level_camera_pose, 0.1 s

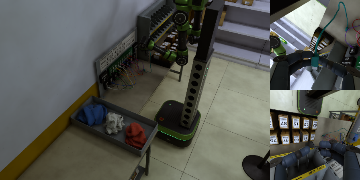R 416 1123 2191, -32 88 -35, -21 -43 -88, 22, tips 0 -20 130, 12 18 131, -12 19 130. L 151 1118 1815, 54 59 60, -83 50 25, 11, tips 0 15 127, 12 -13 130, -12 -13 130. Base. Camera 1490, 1 67 74, 100 -1 0
R604781798468588465479457412022t500500500i500500500m500500500 L538779704554559560417550525011t500500500i500500500m500500500 B500500500

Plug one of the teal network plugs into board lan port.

L532767693547555569412536531000t500488493i500512494m500512493
